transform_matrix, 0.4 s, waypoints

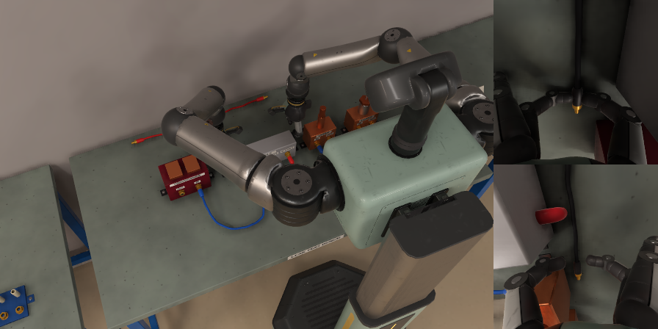R 557 7 36, 0 4 -100, 100 -6 0, 28, tips 0 -24 129, 23 101 131, 0 22 131, -23 102 129. L 575 294 1, 1 4 -100, -99 15 0, 9, tips 0 16 128, 23 -100 132, 0 -10 129, -23 -98 133. Base. Camera -351 479 1372, 52 -16 -84, -36 -93 -4
right matrix: 0.064 0.998 0.000 0.557 0.997 -0.064 0.036 0.007 0.036 -0.002 -0.999 0.036; gripper: 0.028; thumb: 0.000 -0.024 0.129; index: 0.023 0.101 0.131; middle: 0.000 0.022 0.131; ring: -0.023 0.102 0.129
left matrix: -0.146 -0.989 0.010 0.575 -0.989 0.146 0.038 0.294 -0.039 -0.005 -0.999 0.001; gripper: 0.009; thumb: 0.000 0.016 0.128; index: 0.023 -0.100 0.132; middle: 0.000 -0.010 0.129; ring: -0.023 -0.098 0.133
base: 0.000 0.000 0.000

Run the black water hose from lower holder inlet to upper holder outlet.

right matrix: 0.063 0.998 0.000 0.557 0.997 -0.063 0.036 0.007 0.036 -0.002 -0.999 0.036; thumb: 0.000 -0.023 0.129; index: 0.023 0.104 0.128; ring: -0.023 0.103 0.129
left matrix: -0.146 -0.989 0.007 0.574 -0.988 0.146 0.039 0.295 -0.039 -0.001 -0.999 0.000; gripper: 0.000; thumb: 0.000 0.003 0.121; index: 0.023 -0.092 0.137; middle: 0.000 0.009 0.118; ring: -0.023 -0.089 0.140
